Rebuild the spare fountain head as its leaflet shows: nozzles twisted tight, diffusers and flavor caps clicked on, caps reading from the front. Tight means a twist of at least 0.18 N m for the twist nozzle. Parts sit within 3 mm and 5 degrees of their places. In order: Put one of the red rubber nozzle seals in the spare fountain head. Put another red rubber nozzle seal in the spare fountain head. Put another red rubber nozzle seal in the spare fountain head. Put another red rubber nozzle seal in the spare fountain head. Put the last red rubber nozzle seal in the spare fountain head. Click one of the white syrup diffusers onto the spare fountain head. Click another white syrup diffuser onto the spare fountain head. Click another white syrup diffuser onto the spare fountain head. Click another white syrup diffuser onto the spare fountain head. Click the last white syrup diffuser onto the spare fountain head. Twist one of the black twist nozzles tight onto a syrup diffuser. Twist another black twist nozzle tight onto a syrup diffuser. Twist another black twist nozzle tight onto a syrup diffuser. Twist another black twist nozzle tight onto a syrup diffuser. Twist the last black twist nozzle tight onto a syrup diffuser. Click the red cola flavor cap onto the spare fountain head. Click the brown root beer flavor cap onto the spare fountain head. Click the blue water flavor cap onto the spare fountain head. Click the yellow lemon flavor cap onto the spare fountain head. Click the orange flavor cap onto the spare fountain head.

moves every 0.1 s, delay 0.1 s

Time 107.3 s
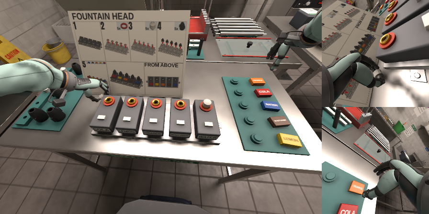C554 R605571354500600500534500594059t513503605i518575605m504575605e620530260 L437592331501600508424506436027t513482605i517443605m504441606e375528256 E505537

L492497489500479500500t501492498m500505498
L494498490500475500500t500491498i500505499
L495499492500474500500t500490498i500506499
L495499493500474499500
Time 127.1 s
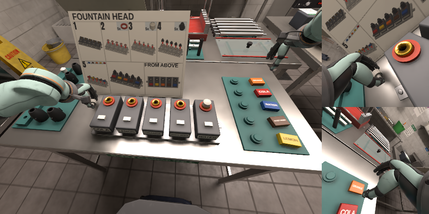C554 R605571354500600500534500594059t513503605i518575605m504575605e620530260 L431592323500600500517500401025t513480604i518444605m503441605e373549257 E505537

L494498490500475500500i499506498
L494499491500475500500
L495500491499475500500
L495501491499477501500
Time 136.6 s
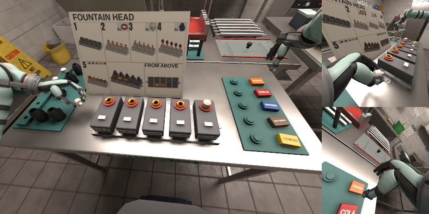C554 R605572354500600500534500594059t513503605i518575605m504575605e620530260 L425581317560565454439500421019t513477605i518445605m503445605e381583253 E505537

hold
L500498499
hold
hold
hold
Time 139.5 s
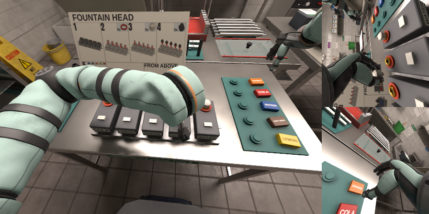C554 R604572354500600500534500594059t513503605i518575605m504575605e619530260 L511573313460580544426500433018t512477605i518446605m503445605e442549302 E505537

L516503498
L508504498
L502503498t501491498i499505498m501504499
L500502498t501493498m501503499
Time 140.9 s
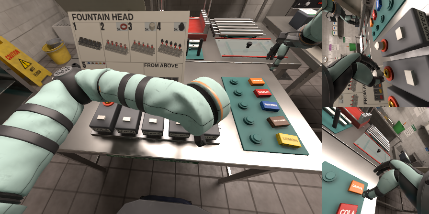C554 R604572354500600500534500594059t513503605i518575605m504575605e619530260 L516575312460580545426500433019t513477604i518446605m504445605e448550302 E505537

hold
L498498499498500497500
L497498499496500494500
L497499499495500494500
L498500499496500495500
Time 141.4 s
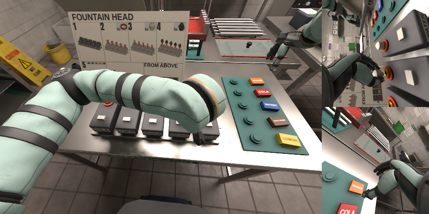C554 R604572354500600500534500594059t513503605i518575605m504575605e619530260 L516575312464584541426502433019t513477604i518446605m504445605e445553302 E505537

L499501499498500497500
L499503499
L499504499
L499504498
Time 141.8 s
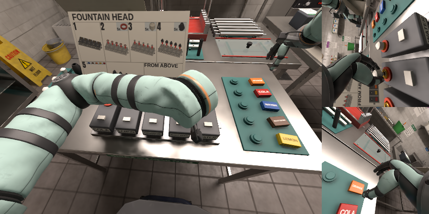C554 R604572354500600500534500594059t513503605i518575605m504575605e619530260 L516577312467586539426502433019t513477604i518446605m504445605e444555302 E505537

L499503498
L499502499
hold
hold
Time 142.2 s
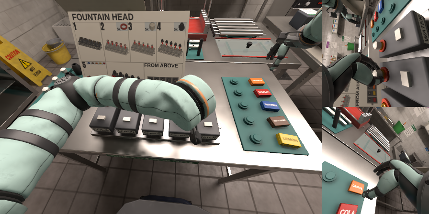C554 R604572354500600500534500594059t513503605i518575605m504575605e619530260 L516579312467586539426502433019t513477604i518446605m504445605e444557301 E505537

hold
L499500498t501488497i499507498m500505498
L499502498t502485496i499509497m500506498
L499502499e500510498
L499502499
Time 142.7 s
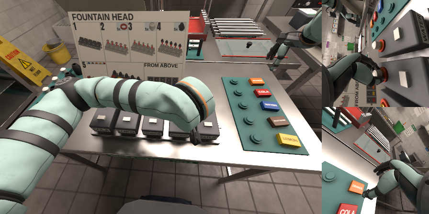C554 R604572354500600500534500594059t513503605i518575605m504575605e619530260 L516580312467586539426502433018t513476604i518446605m503445605e444558301 E505537

L499503498t501484495i499510497
L499503498t502482494i499511496m501507497
Lt503480493i500512496m501508497
Lt504479493i500513496m501509497
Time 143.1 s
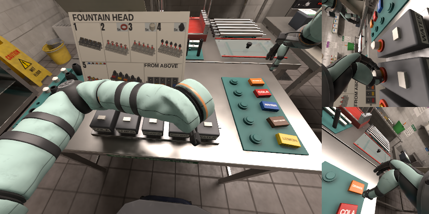C554 R604572354500600500534500594059t513503605i518575605m504575605e619530261 L516581313468586539426503433017t512476604i517447604m503445605e444559301 E505537

L499499499
L499497499t504480493
L499497499
hold
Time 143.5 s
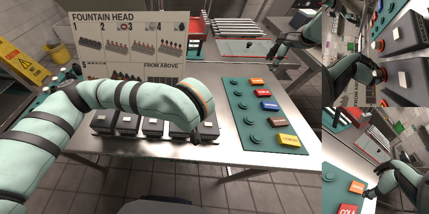C554 R604572354500600500534500594059t513503605i518575605m504575605e619530260 L516580312467586539426502433017t513476604i517447605m503445606e444559301 E505537

Lt502485496i500508498m500506498
Li500508497m500506497
hold
L499498498i499509497
hold
L499497498
L499496498
Lm501507497
Lt502482494i499511496m501508497
Lt502480493i499513496m501509497
Li499513495
Lm500509496
Lt501479493
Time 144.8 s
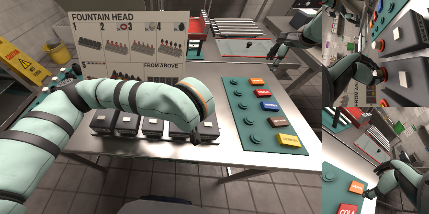C554 R604572354500600500534500594059t513503605i518575605m504575605e619530260 L516580312467586539426502433019t513477604i518446605m503444606e444558301 E505537

Lt501484495i500510497m500507497
L499497498t500495498i500503499m500502499
L499498498t500501500i500499500m501499500
Lt500501500i499499500m501498500
L499497498t500502500i500498500m501498500
L499490499t500502500i500498500m500498500
L499484499499500498500t500505500i500494500m500495500
L498482500492500493500t500510500i500489500m500490499
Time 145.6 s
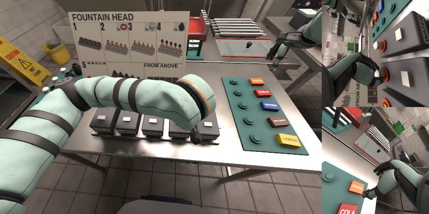C554 R604572354500600500534500594059t513503605i518575605m504575605e619530260 L516577312468587538426503433025t513480605i518443605m504441606e444556302 E505537

L497483501485500488500
L496485501481500484500
L497486501479500483500e485520496
L497487502482500485500m499500500
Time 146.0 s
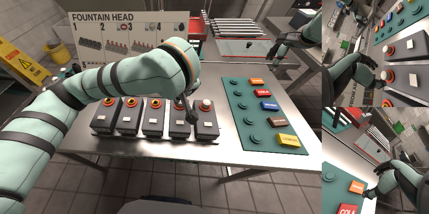C554 R604572354500600500534500594059t513503605i518575605m504575605e620530260 L516571312489599513426500432043t513488605i518433605m504432605e438559301 E505537

L497489501487500488500
L498493500493500493500
hold
hold
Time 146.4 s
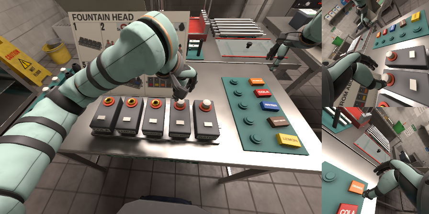C554 R604572354500600500534500594059t513503605i518575605m504575605e620530260 L516568313500600500426500433043t513489605i518433605m503433605e435562300 E505537

L499499499500500500500
L497499499
L488499501
L477499504
L463500507
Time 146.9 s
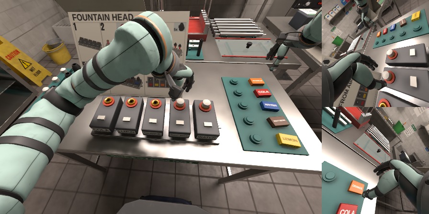C554 R604572354500600500534500594059t513503605i518575605m504575605e619530260 L511569314500600500426500433043t513489605i518433605m503433605e430563299 E505537

L453500509e462512488
L448500510e460513484
L447501510e460511482
L448501510e462510480
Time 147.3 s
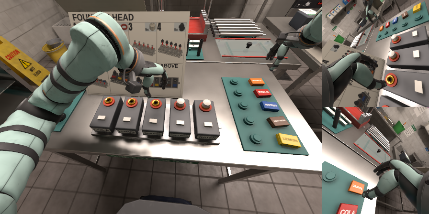C554 R605572354500600500534500594059t513503605i518575605m504575605e620530260 L489569318501600500426501433043t513489605i518433605m503433605e412568292 E505537

L448501511e465509478
L447500511e468508477
L447500511e471508476
L447501511500499501500e474507477
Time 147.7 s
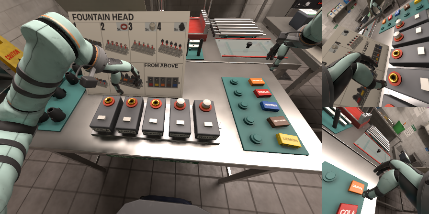C554 R605572354500600500534500594059t513503605i518575605m504575605e620530260 L467570323501600500426501433043t513489605i518433605m503433605e397572282 E505537

L447501510e478506477
L448501511e481505479
L448501511e484504481
L448501510e487504484
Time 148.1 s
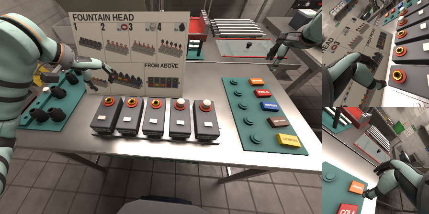C554 R605572354500600500534500594059t513503605i518575605m504575605e620530260 L444571328501600500426501432043t513489605i518433605m503433605e388574272 E505537

L448501511e490502487
L448501511e492500489
L447501511500499501500e494499492
L448501510e495497495
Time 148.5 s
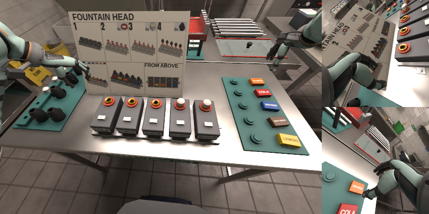C554 R605572354500600500534500594059t513503605i518575605m504575605e620530260 L421572333501600500427501432043t513489605i518433605m503433605e384574266 E505537

L448501510e497496498
L448501511e499493502
L448501511e500491505
L448501510e501489509
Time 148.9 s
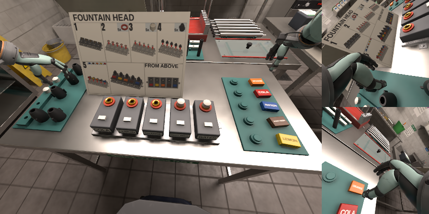C554 R605572354500600500534500594059t513503605i518575605m504575605e620530260 L398573338501600500427501432043t513489605i518433605m503433605e382572265 E505537

L449503510e503488512
L453505509500499501500e505487513
L460507508e506487514
L474508505
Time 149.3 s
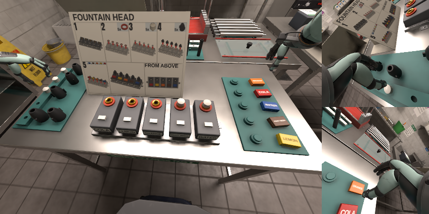C554 R605572354500600500534500594059t513503605i518575605m504575605e620530260 L378576342502600500427501432043t513489605i518433605m503433605e383566269 E505537

L486509502
L495507500
L499505499
L501503499500500501500
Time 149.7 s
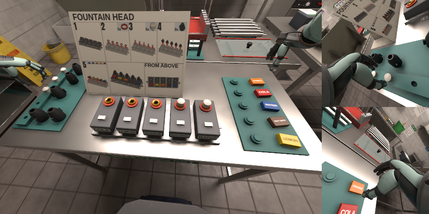C554 R605572354500600500534500594059t513503605i518575605m504575605e620530260 L374579343501600500427501432043t513489605i518433605m503433605e384566270 E505537

L501501499
hold
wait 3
L502498498
hold
